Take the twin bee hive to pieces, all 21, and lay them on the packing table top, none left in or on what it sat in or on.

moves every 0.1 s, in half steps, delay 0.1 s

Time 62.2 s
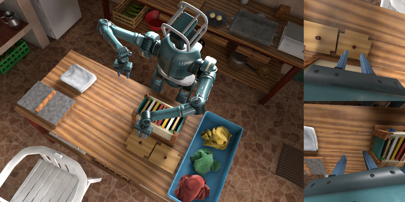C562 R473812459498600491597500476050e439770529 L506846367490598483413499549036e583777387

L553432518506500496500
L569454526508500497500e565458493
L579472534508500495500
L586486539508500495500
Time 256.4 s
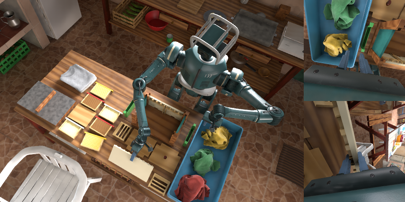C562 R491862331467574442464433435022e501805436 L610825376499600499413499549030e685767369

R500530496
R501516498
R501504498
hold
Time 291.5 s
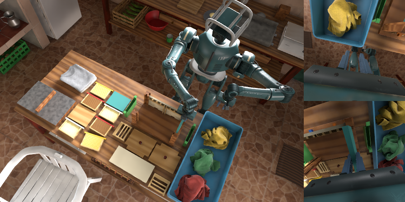C562 R572825387500600500588500452011e546780457 L637825411499600500413499549030e712767405

R500454500
R500464500
R501474503
R502486501
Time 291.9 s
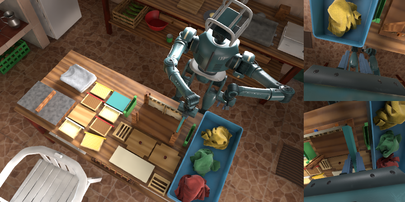C562 R572815387500600500588500452011e548775457 L637825411499600500413499549030e712767405

hold
R500500500
hold
hold
B492503500
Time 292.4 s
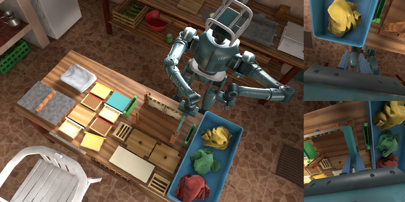C562 R572813387500600500588500452011e548774457 L637825411499600500413499549030e712767405

B478507499
B463512499
B452515498
B446517498
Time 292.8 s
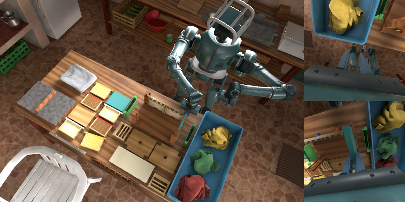C562 R577814393500600500588500452011e554774462 L642825417499600500413499549030e718767410

B446517498
B453515499
B464511499
B479507499
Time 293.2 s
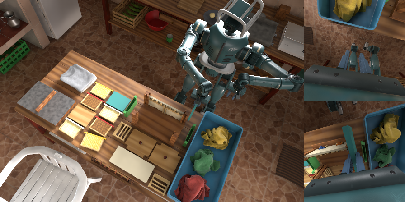C562 R594813409499600499587500452011e570774478 L659825433499600499413499549030e734767425

hold
hold
hold
hold
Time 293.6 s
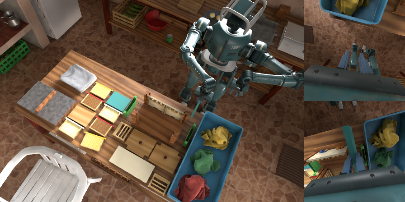C562 R597814413500600500587500451011e574774482 L663825436499600500413499549030e738767429

hold
hold
hold
R483500517496506499500
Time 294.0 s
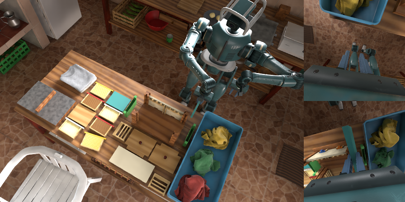C562 R598813413500600500587500451011e574774482 L663825436499600500413499549030e738767429

R464500533493512497500
R443500549489516496500
R435500559489518496500
R430500565487520495500
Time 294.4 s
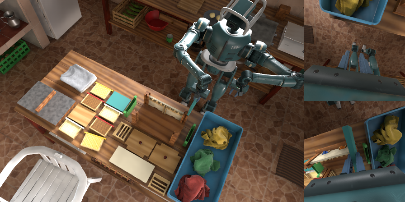C562 R591814419501600495584496445011e562775489 L663825436499600500413499549030e738767429

R429500567487522495500
R429500567487522495500
R427500566487522495500
R429498563489520496500
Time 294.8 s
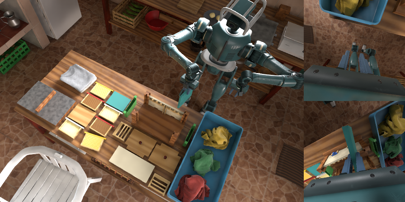C562 R577814433502599484574488434011e543778506 L663825436499600500413499549030e738767429

R430498561488520498500
R433496558486520497500
R431498562487522495500
R431500563487522495500
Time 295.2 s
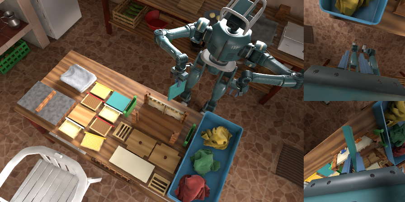C562 R562813446502597474563479426011e533781526 L663825436499600500413499549030e738767429

R426502564486522497500
R427500562486520497500
R428498560487520495500
R429498563487522495500
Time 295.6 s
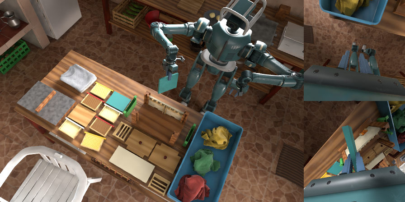C562 R547814459500593464550469419011e528785547 L663825436499600500413499549030e738767429

R426498564486522497500
R426500566486522497500
R426500566487522495500
R429506563485522494500
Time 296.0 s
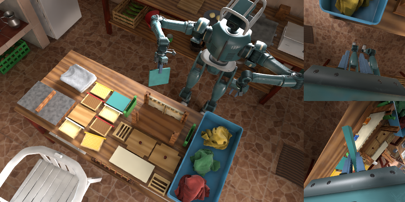C562 R532814472496589455536460416011e529787568 L663825436499600500413499549030e738767429

R431514557484524496500
R438526545482528495500
R445536532481530495500
R455546521481530495500
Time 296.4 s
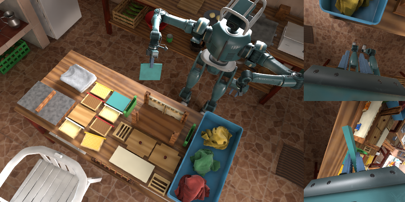C562 R517817485489583445517447417011e536788588 L663825436499600500413499549030e738767429

R463554514481528495500
R473560505481528495500
R475566497482528495500
R479568492482528495500
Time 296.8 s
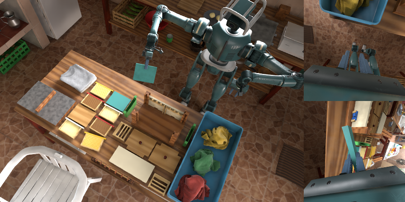C562 R510828487481576438500437423011e540787594 L663825436499600500413499549030e738767429

R482568491481530495500
R481568493481530495500
R481570493481528495500
R480576490482526495500
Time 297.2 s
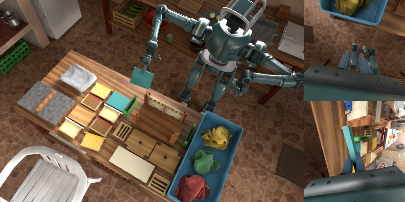C562 R506842486470568433482427433011e539787593 L663825436499600500413499549030e738767429

R480580484484522496500
R484578475491514496500
R489574468494508498500
R492560469
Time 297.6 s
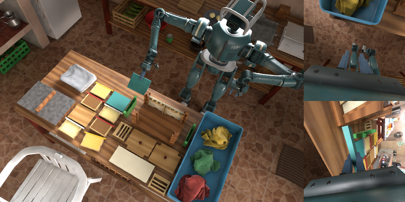C562 R501860481462562432471422445011e534793583 L663825436499600499413499549030e738767429

R494548476
R494536483
R496528488e499528487
R498514493
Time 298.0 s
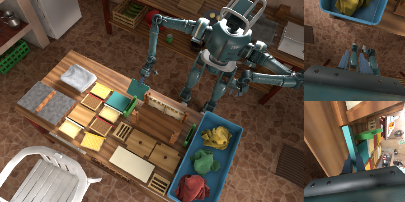C562 R500870477461562432470421446011e532796578 L663825436499600499413499549030e738767429

hold
hold
hold
R498500499
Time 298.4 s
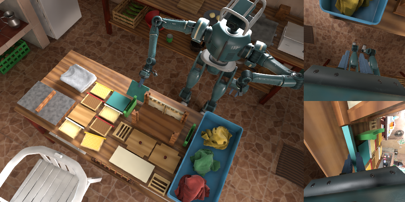C562 R500871476461562432470421446011e532799578 L663825436499600499413499549030e738767429

R498504499
R498506499
R498508499e504512501
R498508499
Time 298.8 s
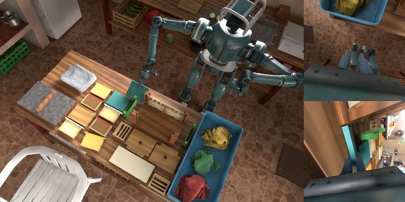C562 R500872476461562432470421446011e532800577 L663825436499600500413499549030e738767429

R499512502
R496506499497500501500
R500506500
R502498501
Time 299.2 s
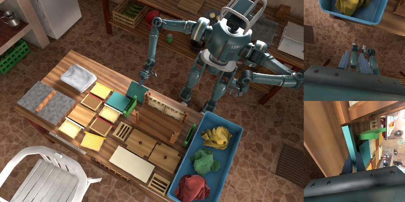C562 R499874476461561431471421447011e533802577 L663825436499600500413499549030e738767429

R502498501
hold
hold
hold
hold
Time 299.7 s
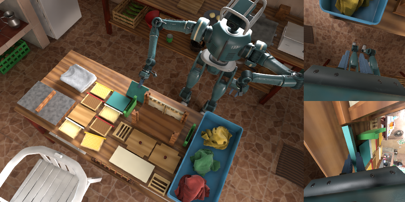C562 R499874476461561431470421447011e533802578 L663825436499600500413499549030e738767429

R500500500500500500540
hold
hold
hold
hold
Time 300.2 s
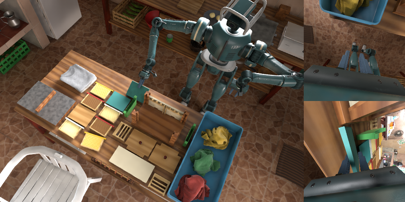C562 R499874476461561431470421447034e533802578 L663825436499600500413499549030e738767429

hold
hold
hold
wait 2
R502506501
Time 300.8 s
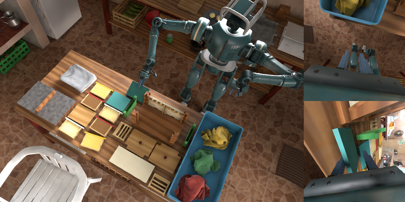C562 R499874476461561431470421447051e533802578 L663825436499600500413499549030e738767429

R504512506
R505522508
R505526510
R503530510
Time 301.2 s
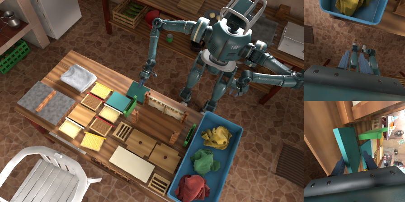C562 R500877477461561431470421447051e534805579 L663825436499600500413499549030e738767429

R503528510500498500500
R507522515
R511512521
R515506527
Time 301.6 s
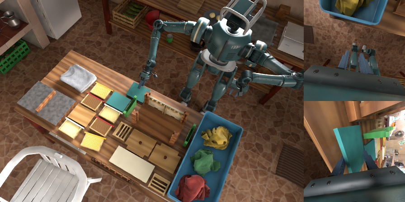C562 R502882481462561431470421446051e538812583 L663825436499600500413499549030e738767429

R515498529
R515478529
R515458527
R514450520
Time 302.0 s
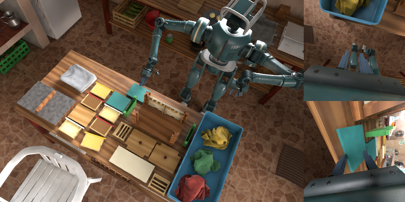C562 R505879486462561431471421446051e540811588 L663825436499600500413499549030e738767429

R511452515e497454518
R508452512e500458517
R506458511
R504474506
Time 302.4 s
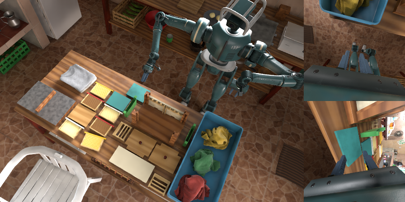C562 R507868489462561431471421446051e540800593 L663825436499600499413499549030e738767429

R501492503
hold
hold
R511496487507492509503e494498489
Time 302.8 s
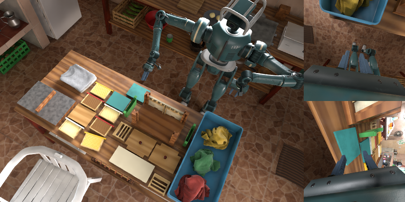C562 R507867490462561431471421446051e541800594 L663825436499600500413499549030e738767429

R522492476513482518496e487492478
R527490470515478523500e485492477
R526492471515478523494e490506481
R527490470513476522504
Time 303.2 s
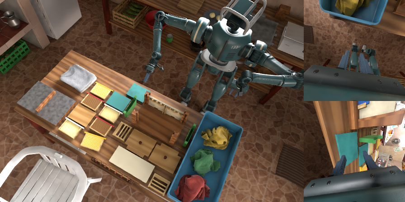C562 R511866485462562432487423437051e539799591 L663825436499600500413499549030e738767429

R527490468514476520490
R527492470516478521500
R527490468515476523500
R529490468513476522500
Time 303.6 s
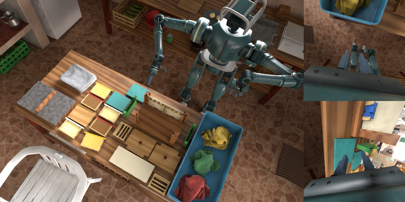C562 R518864478464564432513432428041e538806587 L663825436499600499413499549030e738767429

R529490470514476520500
R529490470515476523500
R529492468515476523496
R529492468515476523500
